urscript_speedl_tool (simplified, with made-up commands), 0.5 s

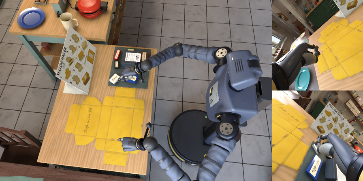R -99 1307 702, -17 99 1, -98 -17 7, 0, tips 33 78 94, 28 106 124, 5 40 64, -10 38 59, -22 37 54. L -79 1268 252, -13 99 2, 98 13 -16, 0, tips 33 -78 94, 28 -106 124, 5 -40 64, -10 -38 59, -22 -38 54. Base. Camera 2304, -2 90 43, 100 3 0

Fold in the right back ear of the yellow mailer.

right: speedl(in_tool([0.060, 0.060, 0.158, -0.12, 0.00, -0.04]), a=5)
right: rq_move(255)
right: set_thumb([0.000, 0.000, 0.000])
right: set_index([0.000, 0.000, 0.000])
right: set_middle([0.000, 0.000, 0.000])
right: set_ring([0.000, 0.000, 0.000])
right: set_little([0.000, 0.000, 0.000])
left: speedl(in_tool([-0.086, -0.111, 0.154, 0.12, 0.01, 0.03]), a=5)
left: rq_move(255)
left: set_thumb([0.000, 0.000, 0.000])
left: set_index([0.000, 0.000, 0.000])
left: set_middle([0.000, 0.000, 0.000])
left: set_ring([0.000, 0.000, 0.000])
left: set_little([0.000, 0.000, 0.000])
set_base([0.000, 0.000, 0.000])
